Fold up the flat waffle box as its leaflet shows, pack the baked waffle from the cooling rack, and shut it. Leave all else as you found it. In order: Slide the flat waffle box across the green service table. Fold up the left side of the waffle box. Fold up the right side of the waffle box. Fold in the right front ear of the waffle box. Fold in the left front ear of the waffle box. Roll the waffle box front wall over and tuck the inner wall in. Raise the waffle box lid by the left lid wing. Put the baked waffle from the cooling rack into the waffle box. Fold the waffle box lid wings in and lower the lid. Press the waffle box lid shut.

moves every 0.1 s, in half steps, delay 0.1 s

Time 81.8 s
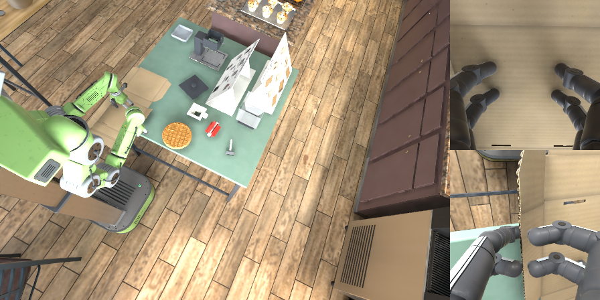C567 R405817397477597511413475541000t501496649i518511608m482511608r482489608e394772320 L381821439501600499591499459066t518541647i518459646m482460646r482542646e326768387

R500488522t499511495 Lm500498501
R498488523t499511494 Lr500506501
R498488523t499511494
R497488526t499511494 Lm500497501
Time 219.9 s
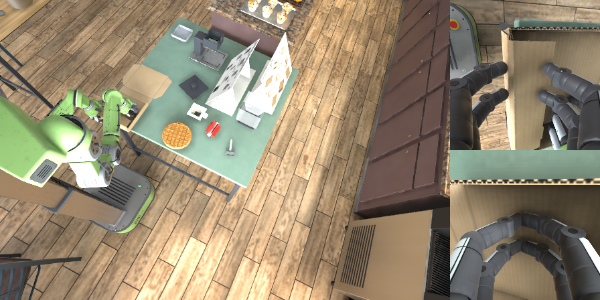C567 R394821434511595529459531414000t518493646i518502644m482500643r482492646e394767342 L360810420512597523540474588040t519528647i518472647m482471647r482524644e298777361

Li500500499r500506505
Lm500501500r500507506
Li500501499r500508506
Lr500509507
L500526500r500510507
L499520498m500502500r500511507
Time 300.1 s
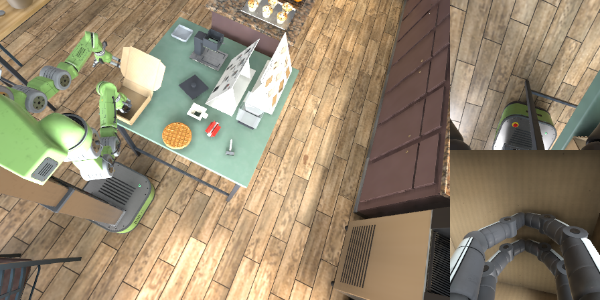C567 R384821439508597521460523411000t519496646i518505645m482504645r482495646e392766351 L351817511507599514599494490126t518601627i518398629m482398629r482604627e325746429

L496484487496506502500
L496484487496506502500r500503497
L496486487496506502500r500502497
L495488485
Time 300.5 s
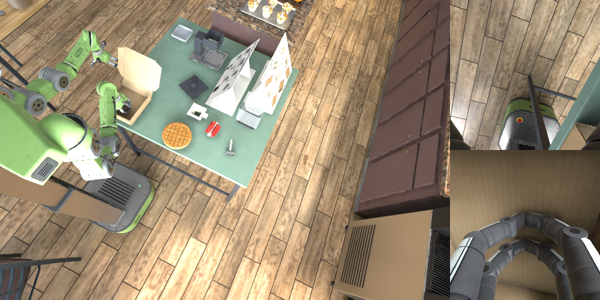C567 R384821439508597521460523411000t519496646i518505645m482504645r482495646e392766351 L350814508506599512599495486126t518601627i518398629m482398629r482604627e325746428

L495488485499506503500r500502498
L495490485497506504500
L495490485496506502500r500506495
L493490486496506502500r500504496
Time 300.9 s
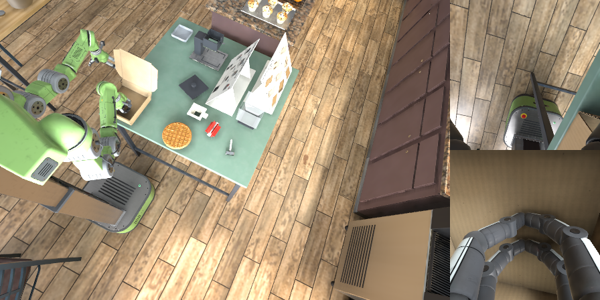C567 R384821439508597521460523411000t519496646i518505645m482504645r482495646e392766351 L348811505505599510598497482126t518601627i518398629m482398629r482603628e324747425

L493492486496506502500
L492494484496506502500
L492494484498506501500r500503497
L492496484498506501500
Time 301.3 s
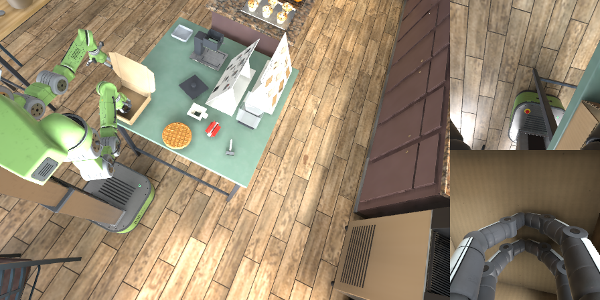C567 R384821439508597521460523411000t519496646i518505645m482504645r482495646e392766351 L346810501505600508598497478126t518601627i518398629m482398629r482603628e323747423

L491496482
L491496480r500503497
L491500480
L492502479
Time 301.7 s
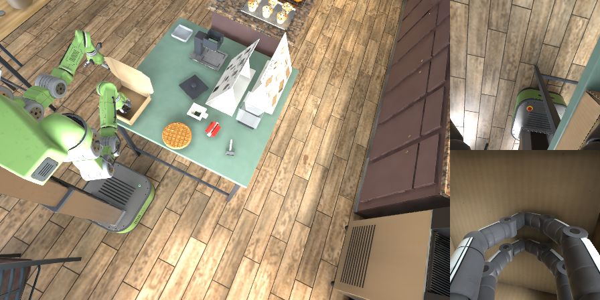C567 R384821439508597521460523411000t519496646i518505645m482504645r482495646e392766351 L344809497504600508597498477126t518601627i518398629m482398629r482603628e321749419

L493502481
L492502484
L493502486
L492502484
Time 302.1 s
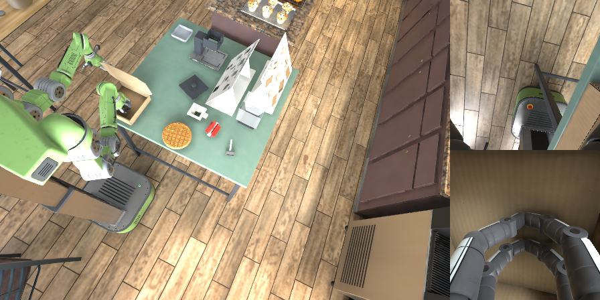C567 R384821439508597521460523411000t519496646i518505645m482504645r482495646e392766351 L343809494504600508597497477126t518601627i518398629m482398629r482603628e320751416

L492504484
L493504486
L495504489498504501500
hold
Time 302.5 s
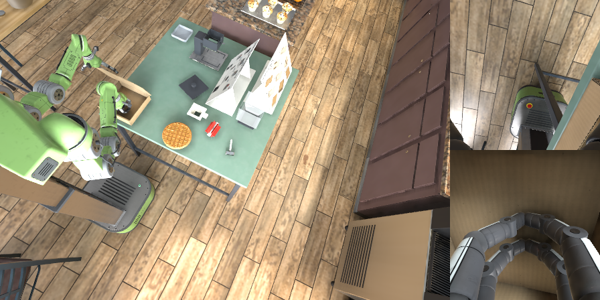C567 R384821439507597521460522411000t519496646i518505645m482504645r482495646e392766351 L341809492504600508598498479126t518601627i518398629m482398629r482603628e319752413

hold
Lr500502498
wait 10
Lr500501498
hold
hold
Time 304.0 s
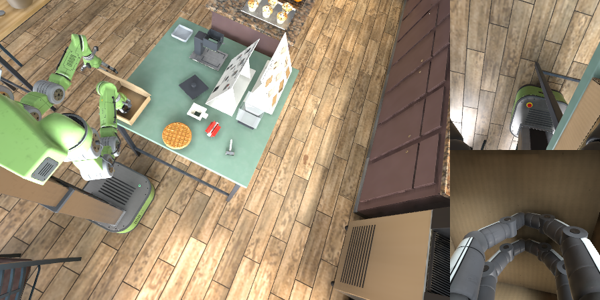C567 R384821439507597521460522411000t519496646i518505645m482504645r482495646e392766351 L341809491504600507598498480126t518601627i518398629m482398629r482602629e319752413

Lr500503497
hold
hold
Lr500504497
hold
Lr500503497
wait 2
Lr500502498
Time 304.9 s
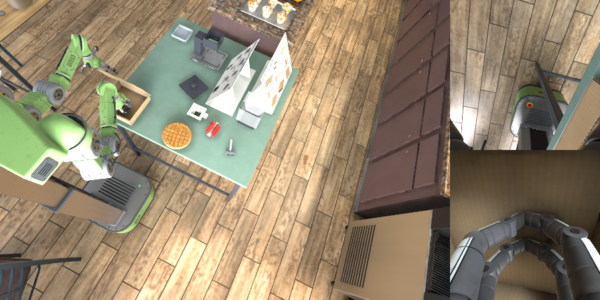C567 R384821439507597521460522411000t519496646i518505645m482504645r482495646e392766351 L341809491504600507598498479126t518601627i518398629m482398629r482603628e319752413

hold
hold
Lr500502498
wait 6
Lr500501498
hold
hold
Lr500503497
hold
Lr500504496
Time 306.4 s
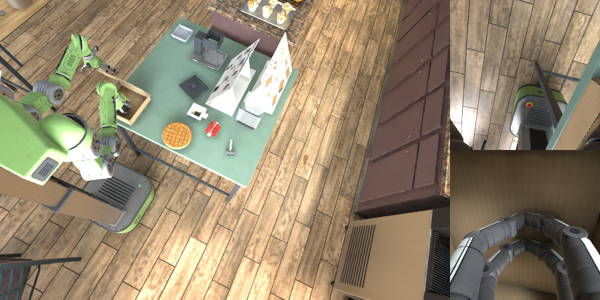C567 R384821439507597521460522411000t519496646i518505645m482504645r482495646e392766351 L341809491504600507598498479126t518601627i518398629m482398629r482602629e319752413

hold
hold
Lr500504496
hold
hold
Lr500504496
hold
hold
Lr500504496
hold
hold
Lr500504496
hold
hold
hold
Lr500504496
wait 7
L503502501
L505500506
L507500510
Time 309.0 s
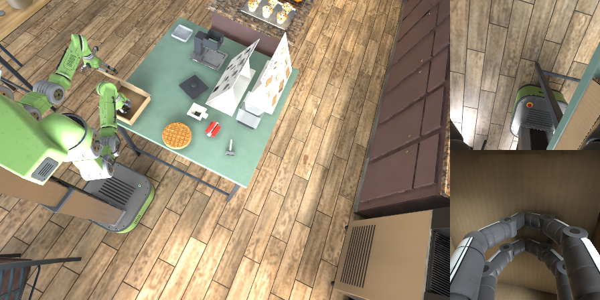C567 R384821439507597521460523411000t519496646i518505645m482504645r482495646e392766351 L341809492504600507598498479126t518601627i518398629m482398629r482602628e320751414

L507500510
L508500512
L509502514
L510502515
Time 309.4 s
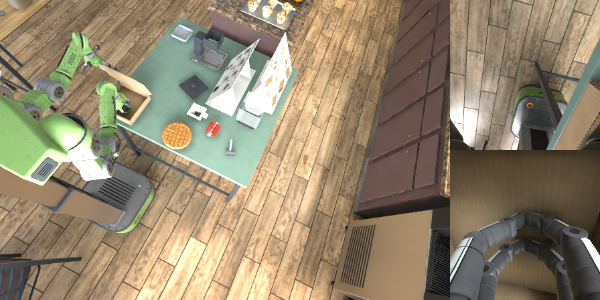C567 R384821439507597522460523411000t519496646i518505645m482504645r482495646e392766351 L343809494504600507597498478126t518601627i518398629m482398629r482602629e321750417

L510500515
L508500516r500505496
L508502516
R502522495 L509502518
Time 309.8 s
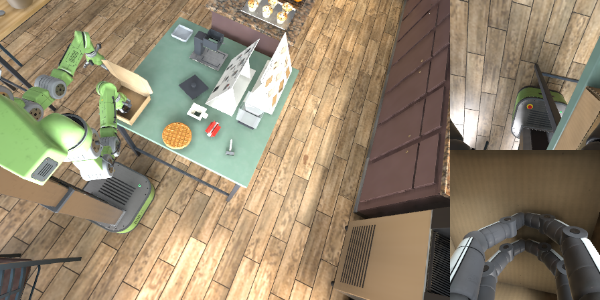C567 R384821439507597522460523411000t519496646i518505645m482504645r482495646e392766351 L344809497504600507597498477126t518601627i518398629m482398629r482605626e322749420

R502516495 L509502518r500499500
R502512495 L507504514502498499500r500498501
R502508495 L504500513t500497502i500503502m500503502r500493505
R502502495 L493484512t500495504i500506503m500506503r500493504
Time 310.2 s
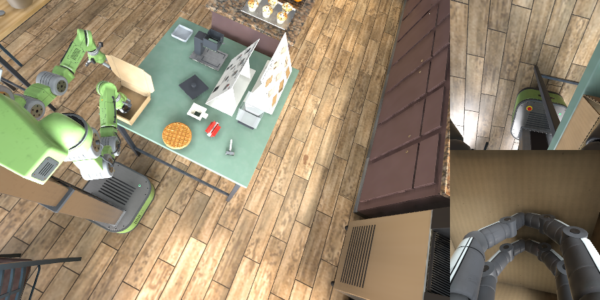C567 R384821439507598521460522411000t519496646i518505645m482504645r482495646e392766351 L346810501504600507597498478126t518601627i518398629m482398629r482604627e323747422

R502494495 L477470513t500492507i500508505m500508505r500492505
R503474492496502502500 L475464512t500489509i500512507m500512507r500489507
R505450491495502503500i500465476 L477462509502498499500t500497502i500504503m500504503r500495503
R507440492495502503500 L484462503500488500500t500490506i500517509m500517509r500483509
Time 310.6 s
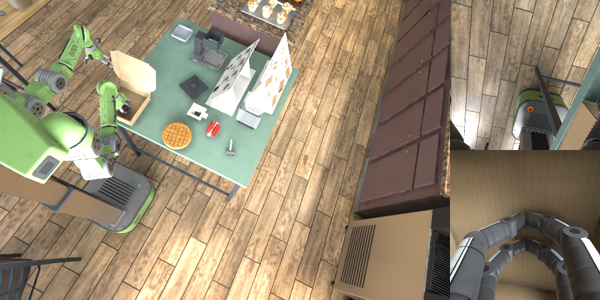C567 R384817438507598519459520411000t519496646i518505645m482505646r482495646e392765352 L342804504504600507598497478126t518591635i518408635m482408635r482592635e321744425

R509440491493502503500 L487460500499476498500t500485507i500524510m500524510r500475510
R511442490493502503500 L491460495499472498500t500477510i500535511m500535511r500465511
R513444489493502503500 L494458492499470498500t500505498i500495498m500495498r500506498
R518450487493502503500 L497456490497470499500t500507499i500490499m500490499r500511498
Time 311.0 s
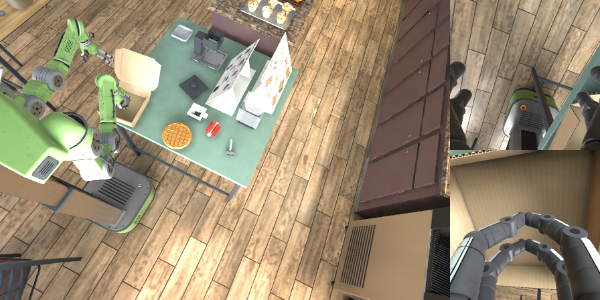C567 R386805437505599514458515411000t519496646i518505645m482505646r482495646e393760354 L339796504504600508600496495122t518573643i518435646m482435646r482564646e320742425

R528454484492502502500t500525484m500466476r500535475 L499456489497470499500t500504501i500490500m500491500r500510500
R538464482494502501500t500517489i500474484m500474484r500526483 L501456488499472498500t500491506i500508503m500508503r500493503
R547472478495500503500t500506496i500489495m500490495r500511494 L501458488499472498500t500485505i500512503m500512503r500490503
R557480471495500503500t500491500i500507501m500507500r500492500 L499456489496472497500t500483503i500510501m500510501r500490501
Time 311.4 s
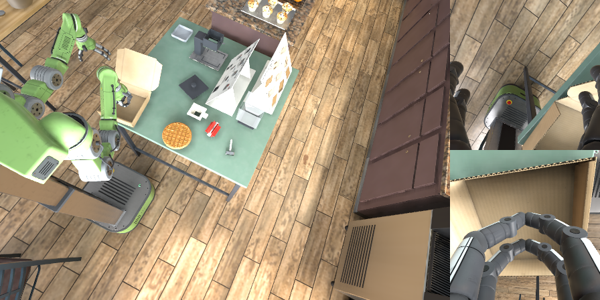C567 R391796434503599510456511411000t519496646i518505645m482505646r482495646e394756354 L339788503504600508599495514126t518579644i518424645m482425645r482576645e320740424

R566484466495500503500t500496501i500504501m500504501r500496500 L500456491496470497500t500490501i500511500m500511500r500489500
R570488466t500492501i500509501m500509501r500492501 L502456490499470498500t500498500i500512500m500512500r500488500
R572488466496498500500t500497501i500505501m500505501r500496501 L503456488499472498500t500501500i500512500m500512500r500488500
R570488465494498501500t500492500i500509500m500509500r500491500 L505456487497472499500t500495500i500505500m500505500r500495500
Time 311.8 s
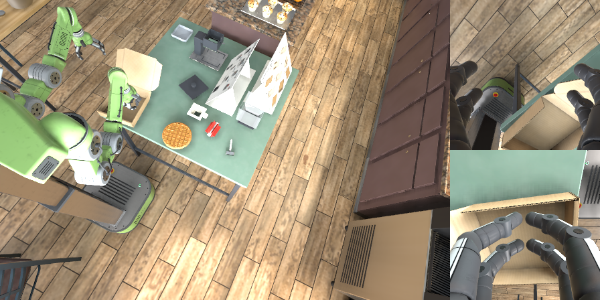C567 R406792427501600507457507410007t519488647i518511646m482511647r482489647e399753349 L339777501504600508592493538108t518566647i518441647m482441647r482560647e320736424

R570490466494500501500t500499500i500502500m500502500r500497500 L508454489497472499500t500490500i500505500m500505500r500495500
R570492466496500500500t500494500i500507500m500506500r500493500 L513454489499472498500t500489500i500505500m500505500r500495500
R570492466496500500500t500498500i500502500m500502500r500498500 L513454489499472498500t500490500i500505500m500505500r500495500
R570494465495500503500t500492500i500508500m500508500r500492500 L513454489498472496500t500491500i500505500m500505500r500495500
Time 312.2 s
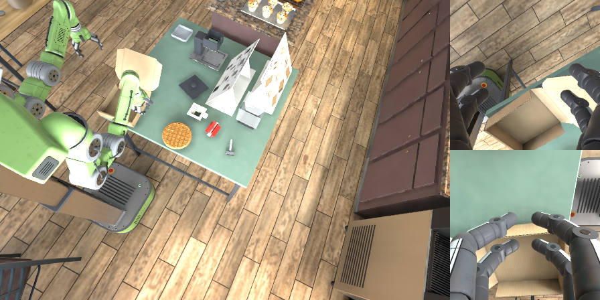C567 R420791420500600504457504410016t519484647i518516646m482516647r482484647e401751347 L341769499504600508584492554094t518557647i518447647m482447647r482554647e321732424

R570496465t500498500i500502500m500502500r500498500 L513454489498472496500t500491500i500505500m500505500r500495500
R569502463497500499500t500494500i500507500m500507500r500493500 L515456489499474498500t500493500i500505500m500505500r500495500
R569506463t500498500i500502500m500502500r500498500 L516456488497474499500t500493500i500505500m500505500r500495500
R568510465t500493500i500507500m500507500r500493500 L518460487497472499500t500495500i500505500m500505500r500495500
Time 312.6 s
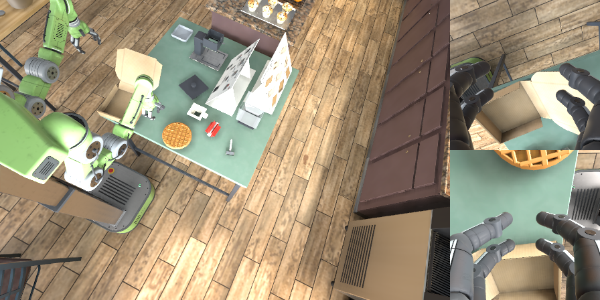C567 R436790412498600501457501410029t519477647i518522647m482522647r482478647e405748344 L345759497504600508569491572076t518545647i518453646m482454646r482547646e323725424

R567512468t500498500i500502500m500502500r500498500 L520464486499472498500t500501500i500505500m500505500r500495500
R564514467t500494500i500507500m500507500r500493500 L524472482499478498500t500501500i500504500r500495500
R562514468t500499500i500502500m500502500r500498500 L529472477501484497500t500497500i500504500m500504500r500496500
R563514465t500493500i500507500m500507500r500493500 L533476476501486497500t500488499i500514499m500514499r500486499
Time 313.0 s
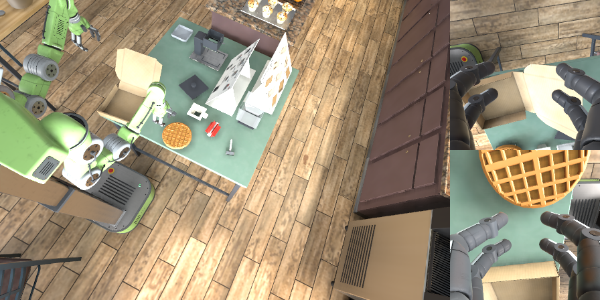C567 R449793406498600501457500410037t519473647i518526647m482526647r482474647e408749344 L349752495504600508555491583069t518544647i518458646m482458646r482542646e325722424

R565514465t500498500i500502500m500502500r500498500 L536478474499486498500t500499500i500501500m500501500r500499500
R563514465t500493500i500507500m500507500r500493500 L537482476499486498500t500501500i500498500m500498500
R559512470t500490500i500511500m500511500r500490500 L536484478501486497500t500505500
R537508480t500485500i500516500m500516500r500484500 L523490487
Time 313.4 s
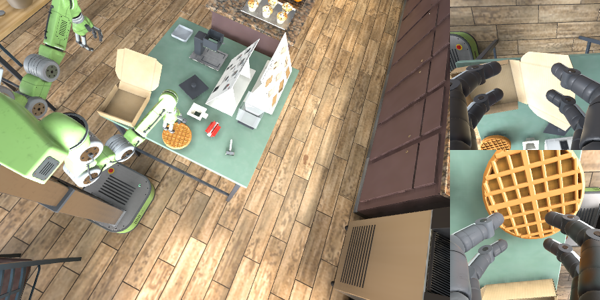C567 R464796398498600501457500410050t519467647i518533647m482533647r482467647e414750343 L357747489505599509545490589062t518540647i518462646m482462646r482538646e329719420

Rt500483500i500518500m500518500r500482500
Rt500482500i500518500m500519500r500481500e500504500 L498498496r500501500e498482496
Rt500481500i500519500m500519500r500481500
Rt500482499i500519499m500519499r500481499
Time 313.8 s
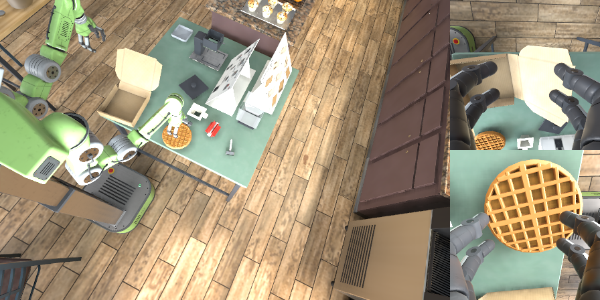C567 R468797396499600501457500410092t519446647i518553647m482554647r482446647e414750343 L360746488505599509543489590065t518541646i518460646m482460646r482540646e329716419

Rt500484499i500518499m500517499r500482499
hold
Ri500506500r500494500
R496498497t500498500 L496496497
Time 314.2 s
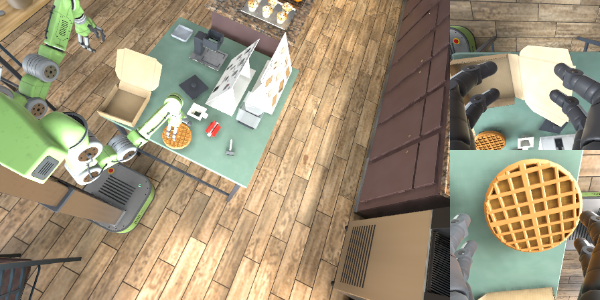C567 R467797396499600501457501410126t519427646i518574646m482573646r482426646e414750343 L360746488505599509543489590065t518541646i518460646m482460646r482540646e329717419

R496496495 L496496495
L496496495
R498498496
hold
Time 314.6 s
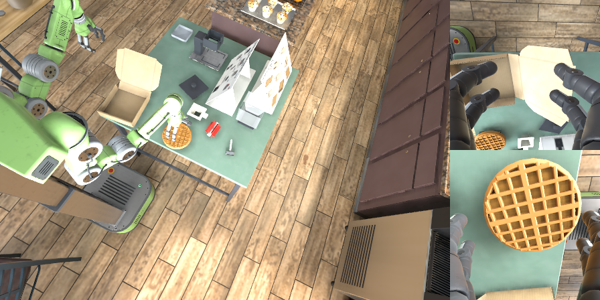C567 R467797396499600501457501410126t519425646i518574647m482574646r482426647e414750343 L359746488505599509543489590065t518541646i518460646m482460646r482540646e328716418

hold
Rm500501500
Rt500495498i500505498m500506498r500495498
Rt500486491i500515492m500515492r500485492
Rt500477484i500523485m500523486r500477485
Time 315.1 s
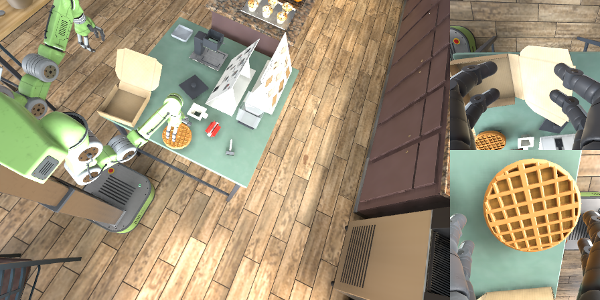C567 R467797396499600501457501410126t519423645i518576646m482577645r482423646e414750343 L359746488505599509543489590065t518541646i518460646m482460646r482540646e328716419

Rt500479483i500523484m500523484r500477484
Rt500486488i500516488r500484488
hold
hold
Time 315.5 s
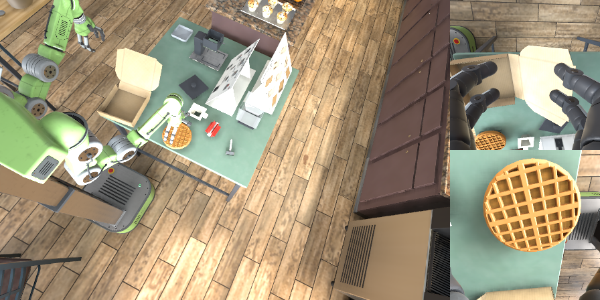C567 R467797396499600501457501410126t519399627i518601629m482601629r482399630e414750343 L359746488505599509543489590065t518541646i518460646m482460646r482540646e328716419

hold
R494510496t500501500i500499501m500499501r500501500
R491524495t500502501i500498501r500502501
R490532494t500503502i500495504m500495504r500505503
R495530494i500498501m500498501r500501501
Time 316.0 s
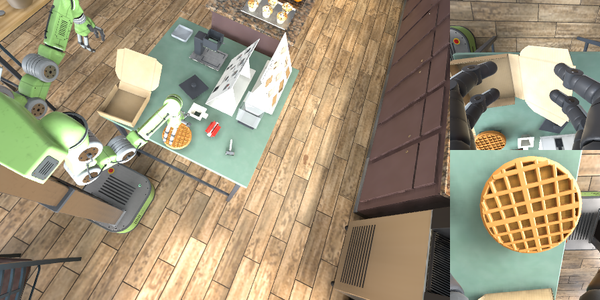C567 R466800395499600501457500410126t519400627i518601629m482601630r482400630e413752342 L359746488505599509543489590065t518541646i518460646m482460646r482540646e328716419

R495530494
R495530494t500501502i500499500m500499500r500501500
R493530495t500503502i500497502m500498502r500505503
R493528495t500501501i500499500m500499500r500501500
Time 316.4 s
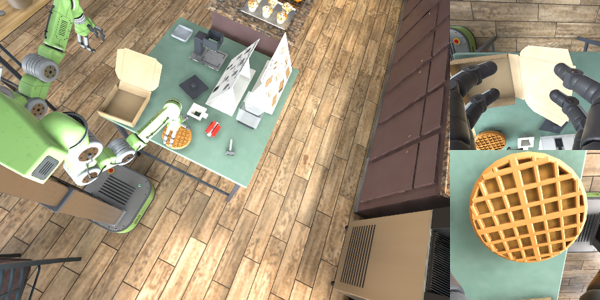C567 R465806394499600501457500410126t519402629i518598631m482598631r482401631e412755341 L359746488505599509543489590065t518541646i518460646m482460646r482540646e328716419

R494518496
Rr500498499
Ri500502499
R499498498m500502499
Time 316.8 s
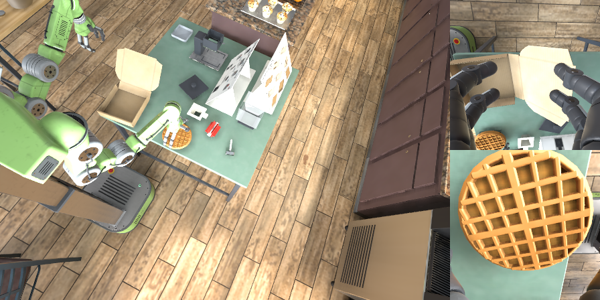C567 R464810394499600501457501410126t519403630i518597632m482596633r482402632e411757340 L359746488505599509543489590065t518541646i518460646m482460646r482540646e328716419

Rt500498499i500504498m500504498r500498499
R499502498
R499508498
R499510498t500498499i500502499m500502499r500498499
R499510498t500499499
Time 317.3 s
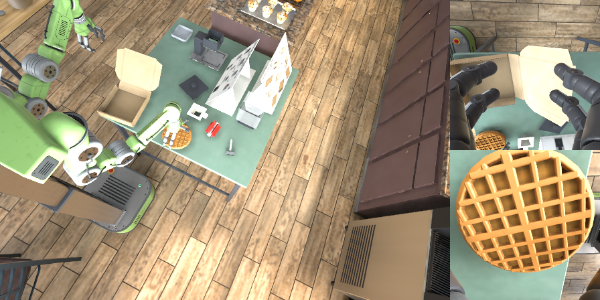C567 R464812394499600501457500410126t519402630i518600631m482599631r482401631e411757340 L359746488505599509543489590065t518541646i518460646m482460646r482540646e328716419

R499510498i500501499m500501499
R499510498t500500499
R497510499
R497508499r500499499
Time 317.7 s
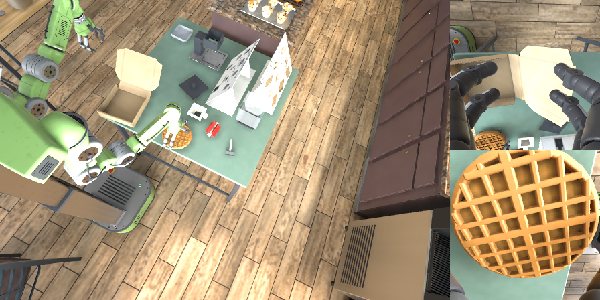C567 R464814394499600501457500410126t519401628i518601630m482601630r482399630e410758340 L359746488505599509543489590065t518541646i518460646m482460646r482540646e328716419

R499508498r500501500
R499510498i500499500
R499510498
hold
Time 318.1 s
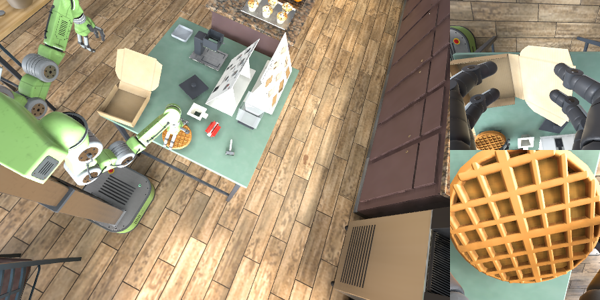C567 R464817394499600501457500410126t519401628i518599631m482601630r482400630e410759340 L359746488505599509543489590065t518541646i518460646m482460646r482540646e328716419

Ri500502499
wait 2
Rt500504504i500495503m500495503r500504502
Rt500503503i500497503m500496503r500504503
Rt500501500i500500499m500499500r500501500
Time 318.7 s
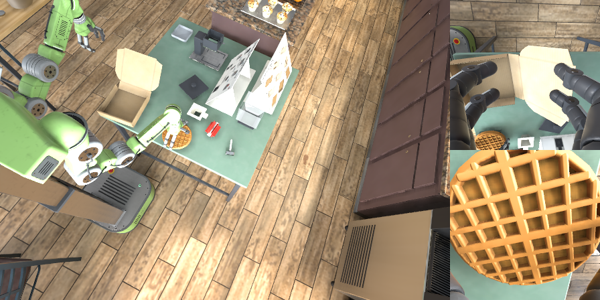C567 R464817394499600501457501410126t519402630i518598632m482598631r482403632e410760340 L359746488505599509543489590065t518541646i518460646m482460646r482540646e328716419

Rt500502501i500499500m500499501r500502501
Rt500505504i500493504m500493505r500507505
Rt500502503i500497502m500496502r500503502
Rt500503503i500495503m500496502r500504502
Rt500503502m500498501r500498498
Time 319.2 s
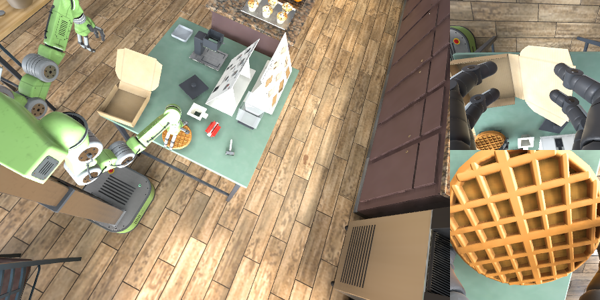C567 R464817394499600501457501410126t519407633i518594634m482593635r482408635e410760340 L359746488505599509543489590065t518541646i518460646m482460646r482540646e328716419

Rt500505503i500494504m500496503r500505503
Rt500509505i500486508m500487507r500514508
Rt500513506i500479510m500481509r500521510
Rt500510504i500483508m500485507r500517508
Rt500510504i500482508m500485507r500517508
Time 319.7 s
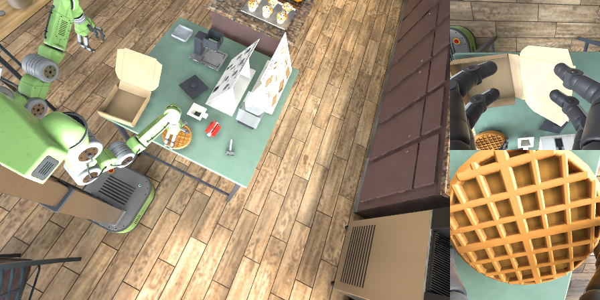C567 R464817394499600501457500410126t519412636i518591636m482589637r482410636e410760340 L359746488505599509543489590065t518541646i518460646m482460646r482540646e328716419

Rt500510505i500480509m500483508r500518509
Rr500519509
R499500498500500500500t499511506
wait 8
R500498500
R500494500
R502490499t500511505r500518508
